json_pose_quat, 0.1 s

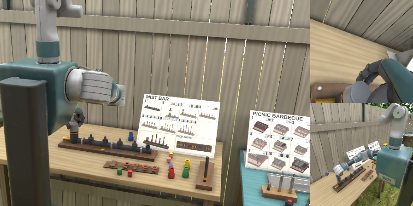R 525 161 116, 1 0 -100, 87 -50 1, 43, tips 15 17 125, 24 74 125, 6 75 126, -10 43 56, -22 42 51. Base. Camera -869 -568 745, 93 20 -30, 22 -97 5
{"arm": {"position": [0.525, 0.161, 0.116], "rotation": [0.004, 0.865, 0.502, 0.005], "gripper": 0.043, "thumb": [0.015, 0.017, 0.125], "index": [0.024, 0.074, 0.125], "middle": [0.006, 0.075, 0.126], "ring": [-0.010, 0.043, 0.056], "little": [-0.022, 0.042, 0.051]}, "base": [0.000, 0.000, 0.000]}

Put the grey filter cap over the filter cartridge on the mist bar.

{"arm": {"position": [0.525, 0.161, 0.114], "rotation": [0.003, 0.865, 0.502, 0.004], "gripper": 0.046, "thumb": [0.015, 0.015, 0.125], "index": [0.024, 0.076, 0.125], "middle": [0.006, 0.077, 0.126]}}
